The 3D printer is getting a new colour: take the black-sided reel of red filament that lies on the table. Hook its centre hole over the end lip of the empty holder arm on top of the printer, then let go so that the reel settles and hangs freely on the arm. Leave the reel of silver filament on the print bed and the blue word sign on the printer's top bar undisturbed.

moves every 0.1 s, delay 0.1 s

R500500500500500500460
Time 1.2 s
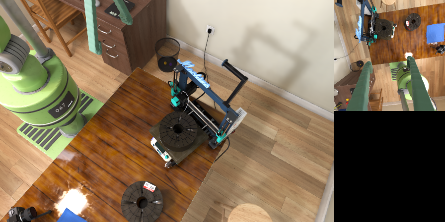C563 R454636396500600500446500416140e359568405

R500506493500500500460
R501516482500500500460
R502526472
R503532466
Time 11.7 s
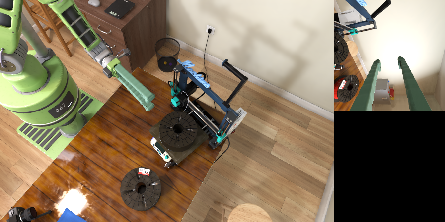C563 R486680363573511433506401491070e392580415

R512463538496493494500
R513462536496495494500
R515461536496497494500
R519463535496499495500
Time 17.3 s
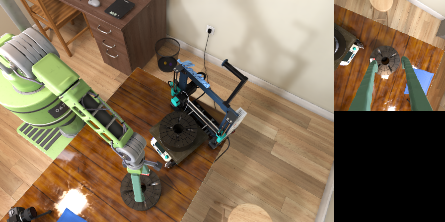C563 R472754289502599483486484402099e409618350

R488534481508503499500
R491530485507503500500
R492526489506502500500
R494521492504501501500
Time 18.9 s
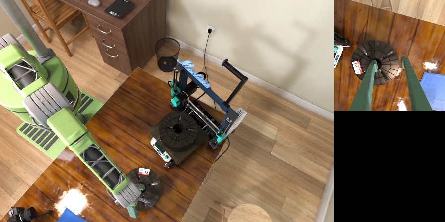C563 R466785279500600500480500402099e411648335

R500507499
hold
hold
R500500501500500500471
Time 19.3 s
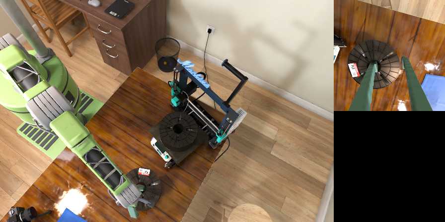C563 R466788279500600500480500402099e411649334

hold
R500500500
hold
hold
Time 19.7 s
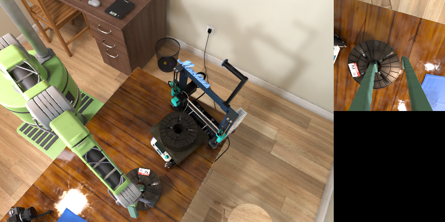C563 R466788279500600500480500402096e411649334

hold
hold
hold
hold
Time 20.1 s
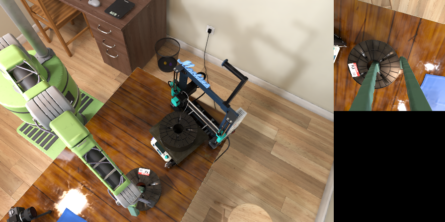C563 R466788279500600500480500402082e411649334

hold
R500499501499500500500
R498495503496500501500
R495489505492500502500
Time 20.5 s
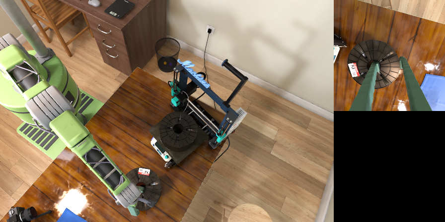C563 R465788279500600498480498402082e411647335

R493482509487499503500
R491479511485499504500
R491477514485499505500
R491478516485499506500
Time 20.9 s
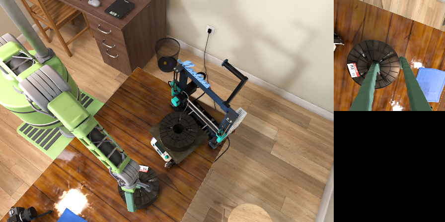C563 R462780284497597476480476405081e413629346

R491478518485500506500
R491479519484500505500
R492481520484500505500
R491482520485500505500
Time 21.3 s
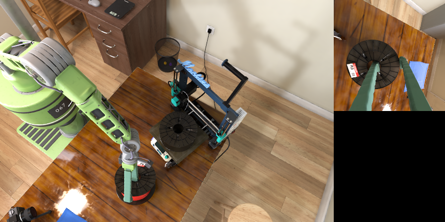C563 R458771292492587452482451415081e418620360

R492480520485500505500
R493477520485500505500
R495474519487500504500
R495472517489500503500
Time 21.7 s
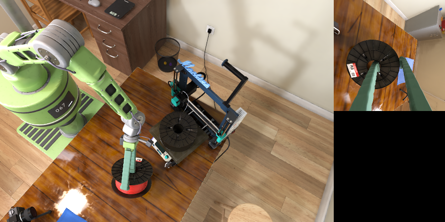C563 R455762301487573433486431429081e423617374

R495477515491501502500
R497485513493501501500
R499492507496500501500
hold
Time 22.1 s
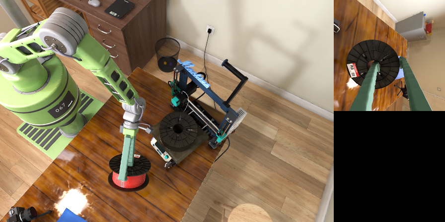C563 R454756306486564425487423437081e425616381

hold
hold
R503485507500499501500
R506470514499498502500
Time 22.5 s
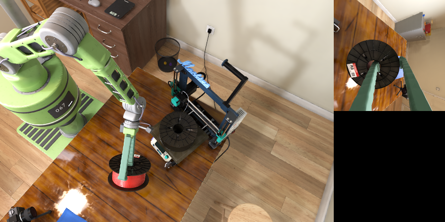C563 R454754307485564425489423437081e424615382

R509459520499497501500
R509455523498497502500
R510453526497497502500
R509453528497497502500
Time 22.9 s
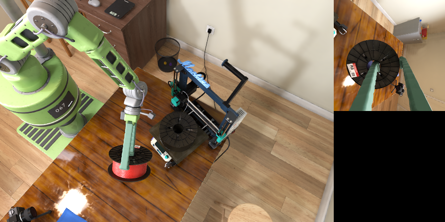C563 R458735317487562422494421439081e417603392

R509454530496498502500
R509455531495499501500
R512457533494499501500
R513459535493499501500
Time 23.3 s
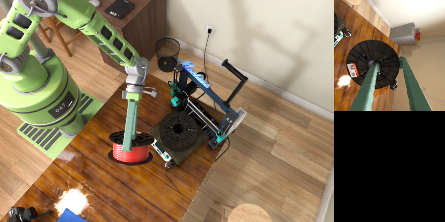C563 R462716331488556418498417444081e411595403

R514461536492499500500
R516461537491498500500
R518462537490497499500
R520462535489496499500
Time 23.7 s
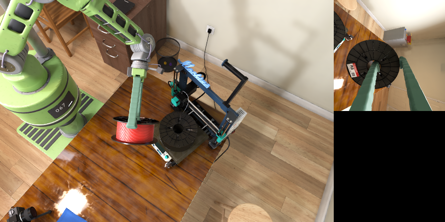C563 R469699347491545411499411455081e409593414

R521462534489495499500
R521461534490493499500
R520460533490492498500
R520460532491491499500
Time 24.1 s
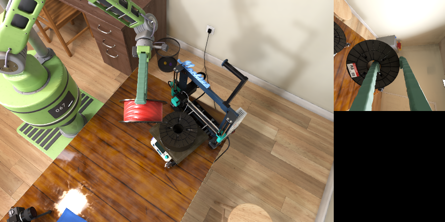C563 R478682362501531405501405469081e407593424

R521460532492490500500
R521460532493490499500
R521460532493489499500
R522461532493489500500
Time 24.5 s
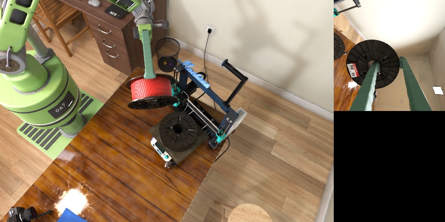C563 R487665377516521404505402480081e402590430

R523462533494489501500
R525464533494489501500
R528467533495488500500
R532470534496488500500
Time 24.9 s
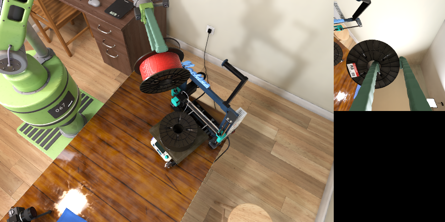C563 R499650392532514406509401488081e397588435

R535475534496489501500
R538481533497490500500
R543489532498491499500
R544495529499492499500
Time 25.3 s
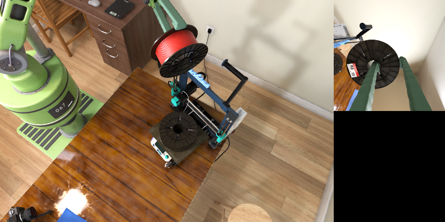C563 R516642407545512412511401492081e400592439

R546503526499492499500
R545508523500493498500
R541513518501494498500
R535516514501496498500
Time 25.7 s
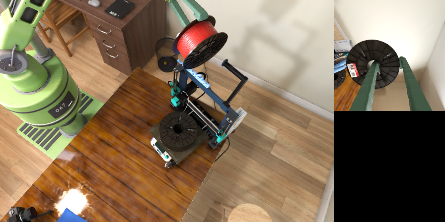C563 R535645417553513416510401491081e410603445

R529516510501497498500
R525515507501497498500
R519513504501497498500
R514510502
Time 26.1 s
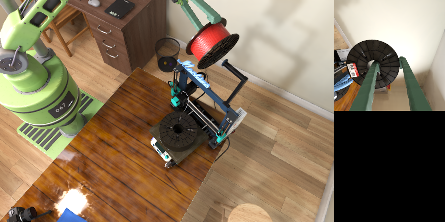C563 R546652421556514418508401489081e417614447

R507505500500499499500
R502501500
hold
hold
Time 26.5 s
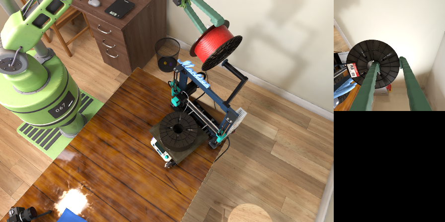C563 R548654421557514419508401489081e419615447

R502506494499502498500
R505512487498503497500
R510512481498501498500
R512507478499498499500
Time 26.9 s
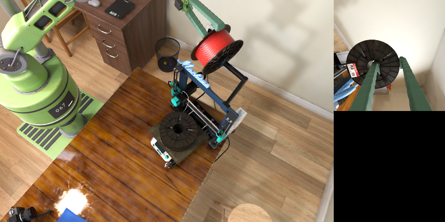C563 R551659417555511417505401490081e422620446

R511502478499496500500
R511502480499495500500
R510503483499495499500
R508504487499496499500
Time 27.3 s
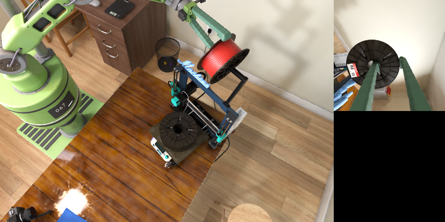C563 R557661408561510422505400491081e423616440

R506504490499498500500
R504505494499499500500
R502502497
hold
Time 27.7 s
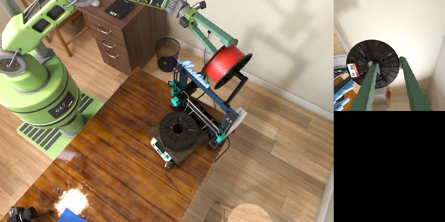C563 R559663405563509423505400492081e424617438

hold
hold
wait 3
R499497500
hold
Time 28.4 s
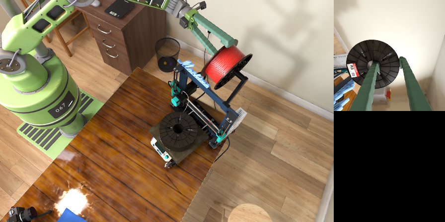C563 R559663404563509423505400492081e423617438

hold
hold
R500499500500500500519
hold
R499498500
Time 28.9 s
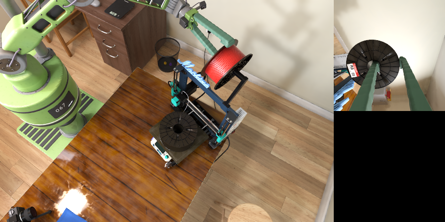C563 R559663404563510423506401492081e423616438

hold
hold
hold
hold
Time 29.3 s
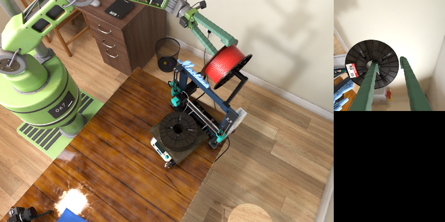C563 R559662404563509423505400492093e423616438

hold
R499501502
R492499509
R486497515
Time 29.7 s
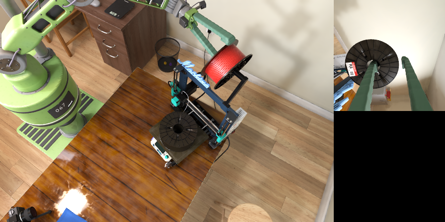C563 R558663405563509423505400492100e422615439

R486495516
R491492512
R496483504
R500475499
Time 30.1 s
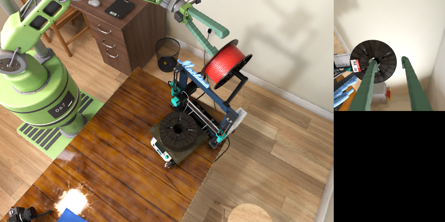C563 R553659411563509423505400492100e419611441

R504478494
R508489491
R511497488
R512499486
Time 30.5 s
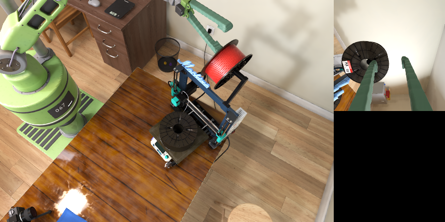C563 R555652408563510423506400492100e419611438

R512499485
R511500487
R508500490
R506500493
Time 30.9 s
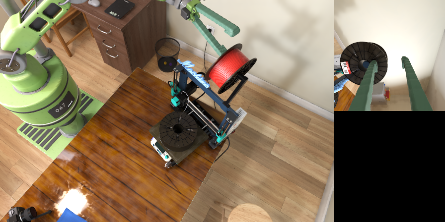C563 R560652402563510423505400492100e422613436

hold
R501499498
hold
hold
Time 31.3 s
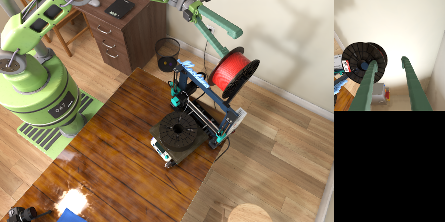C563 R561652401563509423505400492100e422614435

hold
hold
R501501500
R502502500
hold
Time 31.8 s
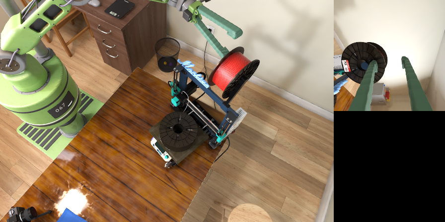C563 R562652401563510423505400492100e423614435

hold
hold
R493499507
R486497517500500500540
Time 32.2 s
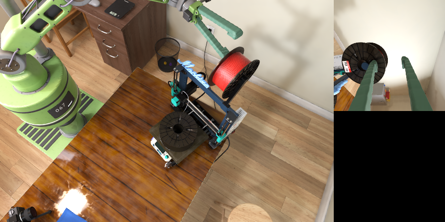C563 R561652402563510423505400492100e422613436

R478491527
R474486531
R474484530
R476484527
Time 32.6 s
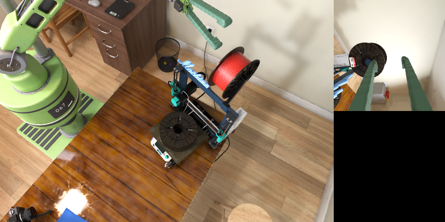C563 R550647415564509423505400492102e414606441

R483487520500501500500
R490491513
R496496506
hold
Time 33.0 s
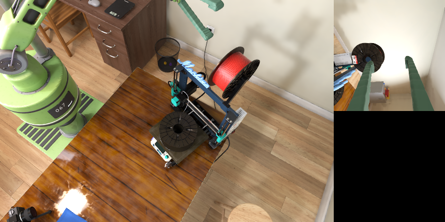C563 R545642421563509423505400492136e411603443

R500500500
hold
hold
hold
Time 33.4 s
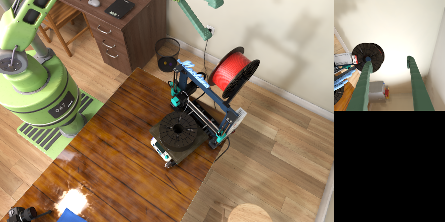C563 R544642421563509423505400492140e411603444

hold
hold
hold
hold
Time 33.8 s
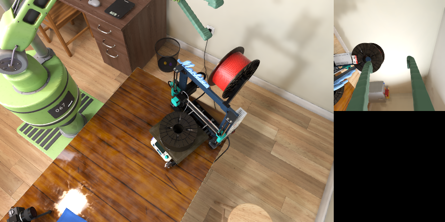C563 R545642421563509423505400492140e411603444

done
